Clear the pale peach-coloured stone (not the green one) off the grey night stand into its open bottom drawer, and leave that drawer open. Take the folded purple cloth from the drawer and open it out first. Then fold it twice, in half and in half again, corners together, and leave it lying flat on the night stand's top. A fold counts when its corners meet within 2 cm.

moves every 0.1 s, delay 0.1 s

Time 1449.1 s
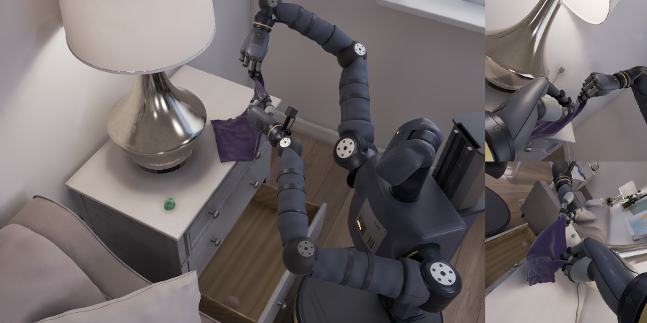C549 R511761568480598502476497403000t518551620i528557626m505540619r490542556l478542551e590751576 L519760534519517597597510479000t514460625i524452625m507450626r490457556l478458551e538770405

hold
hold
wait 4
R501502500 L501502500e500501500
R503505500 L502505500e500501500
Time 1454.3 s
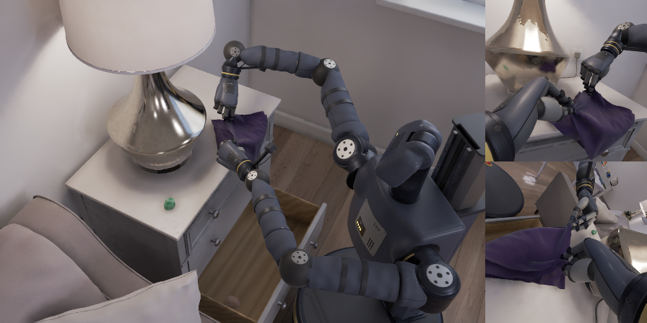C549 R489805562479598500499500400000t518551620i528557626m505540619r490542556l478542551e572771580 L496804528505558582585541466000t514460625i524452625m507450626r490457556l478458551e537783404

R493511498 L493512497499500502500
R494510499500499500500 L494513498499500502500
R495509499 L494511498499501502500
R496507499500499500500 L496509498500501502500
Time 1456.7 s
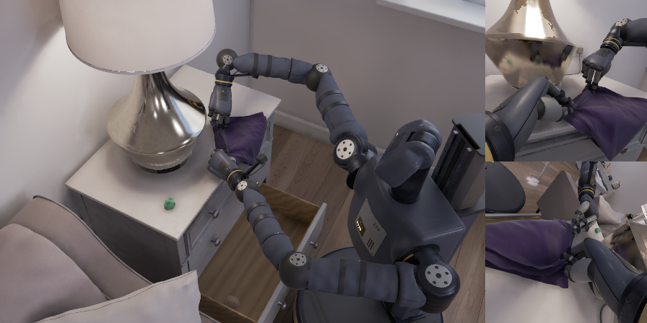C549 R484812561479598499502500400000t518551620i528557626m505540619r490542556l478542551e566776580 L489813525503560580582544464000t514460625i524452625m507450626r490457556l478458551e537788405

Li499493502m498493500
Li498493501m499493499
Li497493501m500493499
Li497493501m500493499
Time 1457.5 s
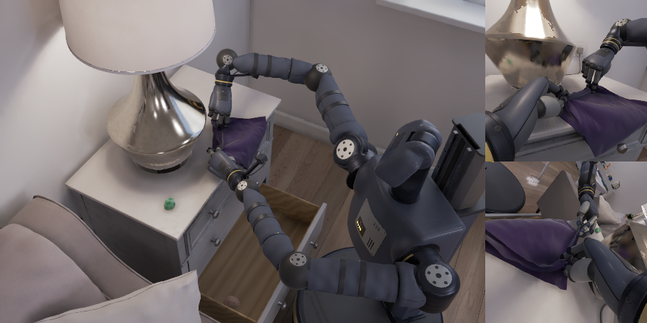C549 R484812561479598499502500400000t518551620i528557626m505540619r490542556l478542551e566776580 L489813525503560580582544464000t514434614i522421629m504425626r490457556l478458551e537788405

Li499493499m500490499
hold
Li499493499m500497500
Li499493499
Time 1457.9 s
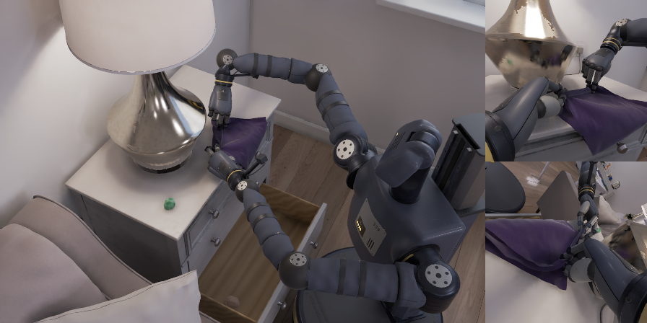C549 R484812561479598499503500400000t518551620i528557626m505540619r490542556l478542551e566776580 L489813525503560580582544464002t516431612i522413629m504414625r490457556l478458551e537788405

Li499494498
Li500494498
Li500494498
Li500494498
R499500500 Li500494498
R497501500 Li500494498
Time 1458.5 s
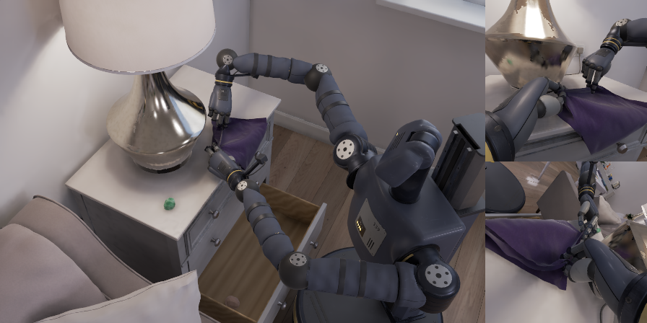C549 R484812561479598499503500400000t518551620i528557626m505540619r490542556l478542551e566776580 L489813525503560580582544464002t519426608i521405627m504413625r490457556l478458551e537788405

R496501500 Li500494498
R496502501 Li500494498
R497501501 Li500494498
Li500494498
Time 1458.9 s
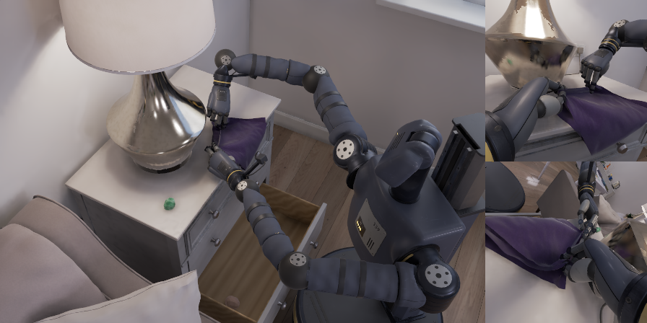C549 R482813561479598499503500400000t518551620i528557626m505540619r490542556l478542551e565778580 L489813525503560580582544464003t519425608i521403627m504413625r490457556l478458551e537788405

Li500494498
R500500500 Li500494498
Li501494498
Li501494498
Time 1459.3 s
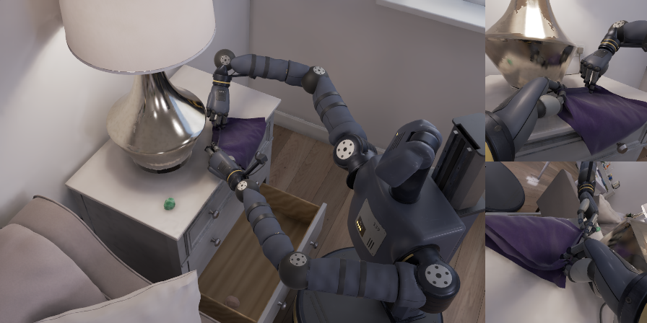C549 R482813562479598499502500400000t518551620i528557626m505540619r490542556l478542551e564779579 L489813525503560580582544464003t519425607i521400626m504413625r490457556l478458551e537788405

hold
hold
hold
hold
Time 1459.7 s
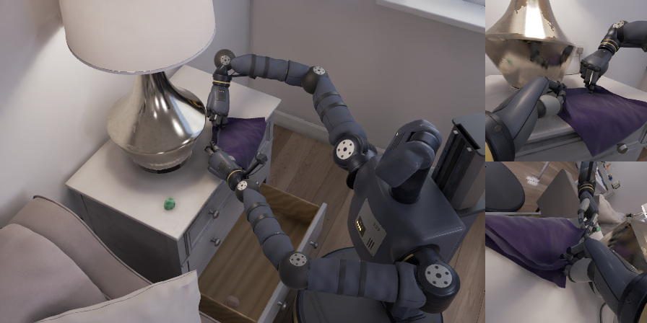C549 R482813562479598499503500400000t518551620i528557626m505540619r490542556l478542551e564779579 L489813525503560580582544464004t520424607i522397625m504413625r490457556l478458551e537788405

hold
R500501500
R500501500501500500500
R500501500
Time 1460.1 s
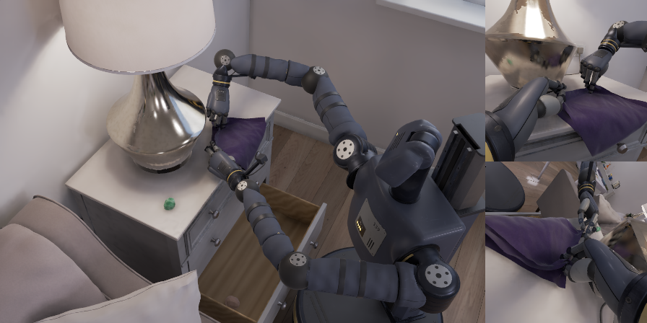C549 R482813562479598499503500400000t518551620i528557626m505540619r490542556l478542551e564779579 L489813525503560580582544464004t520424607i522397625m504413625r490457556l478458551e537788404

hold
hold
R500501499
hold
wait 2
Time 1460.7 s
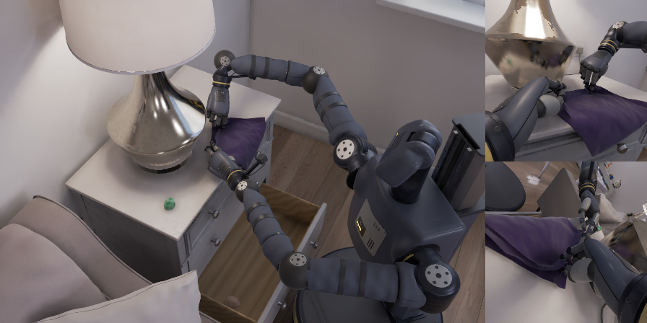C549 R482814561479598500502501400000t518551620i528557626m505540619r490542556l478542551e564779579 L489813525503560580582544464005t520424607i522396625m504413625r490457556l478458551e537788404

hold
Lt499509505
Lt497522513
Lt498520511
Lt497520508i500498499
Lt497518505
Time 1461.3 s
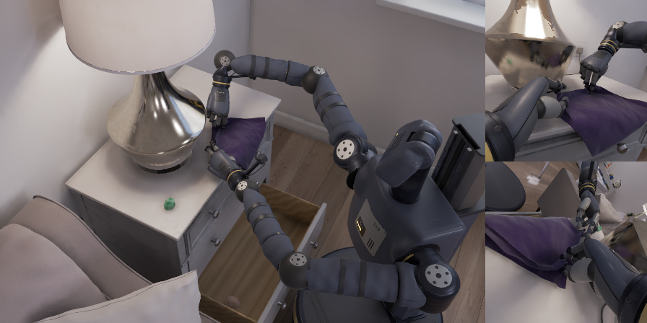C549 R482814561479598500502501400000t518551620i528557626m505540619r490542556l478542551e564779579 L489813525503560580582544464022t517442617i522396625m504413625r490457556l478458551e537788405

Lt496519504
Lt496520503
Lt496520502
hold
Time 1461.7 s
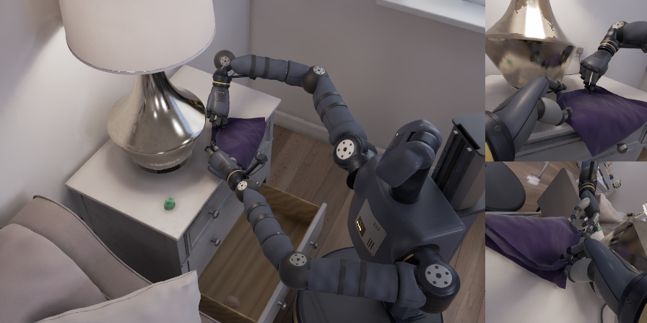C549 R482814561479598500502501400000t518551620i528557626m505540619r490542556l478542551e564779579 L489813525503560580582544464043t513464623i522398626m504413625r490457556l478458551e537788405

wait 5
R500501500
R500502500
hold
hold
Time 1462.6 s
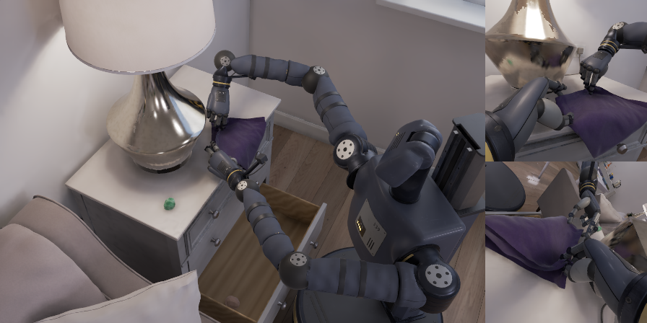C549 R482814561479598500502501400000t518551620i528557626m505540619r490542556l478542551e564778579 L489812525503560580582544464053t512474623i522398626m504413625r490457556l478458551e537788404

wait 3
L498494496
L497487492
R500502500 L499483489
L501481487
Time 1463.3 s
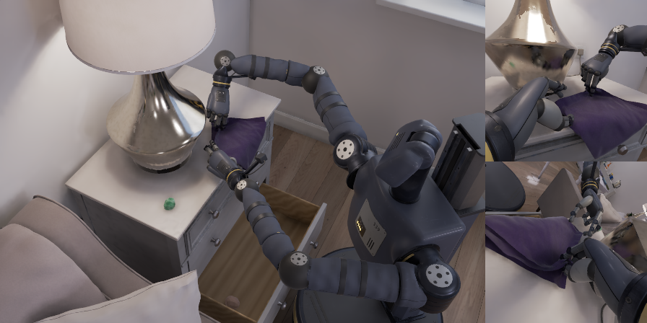C549 R482814561479598500502500400000t518551620i528557626m505540619r490542556l478542551e564778579 L488810524503560580582544464057t511477624i522398626m504413625r490457556l478458551e537785403

L503479487
L503483490
L501492495
L500499499
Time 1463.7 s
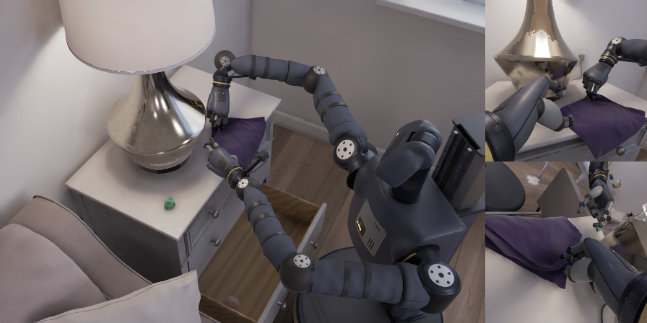C549 R482814561479598500502500400000t518551620i528557626m505540619r490542556l478542551e564778580 L489802518502560580582545464057t511478624i522398626m504413625r490457556l478458551e537777397

hold
R500500500 L500500500
hold
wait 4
R499501505500501500500
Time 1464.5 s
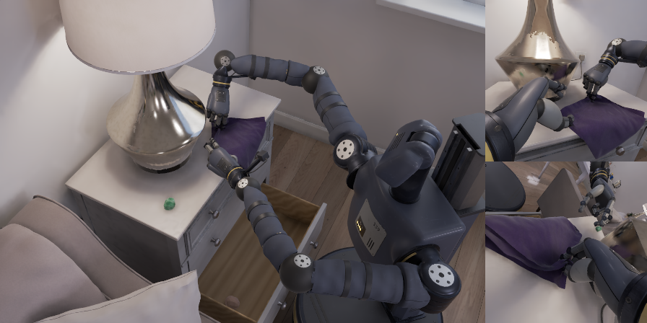C549 R482814561479598500502501400000t518551620i528557626m505540619r490542556l478542551e564779580 L489801518503560580582544464057t511478624i522398626m504413625r490457556l478458551e537777397

R497502512499503500500
R496502516499505500500
R496502517500505500500
R496502518500505500500
